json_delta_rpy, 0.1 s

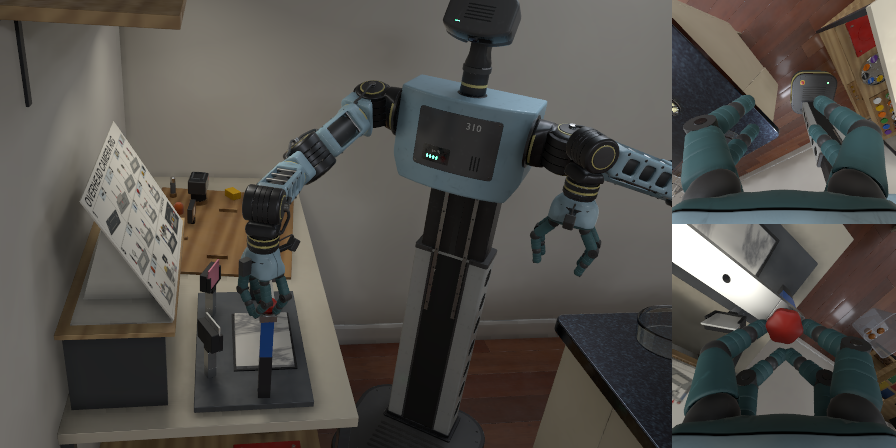R 635 -189 252, 0 1 -100, 26 97 1, 30, tips 19 -22 130, 19 24 131, -19 7 131, -19 -3 131. L 361 301 400, 0 0 -100, 0 -100 0, 60, tips 19 38 131, 19 -38 131, -19 -37 131, -19 38 131. Base. Camera 1510 353 978, -81 -37 -46, -46 89 9

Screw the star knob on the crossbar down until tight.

{"right": {"position": {"x": -0.5, "y": -1.0, "z": 0.4}, "rotation": {"roll": 0.0, "pitch": 0.0, "yaw": -3.5}, "grip": 0.14}}
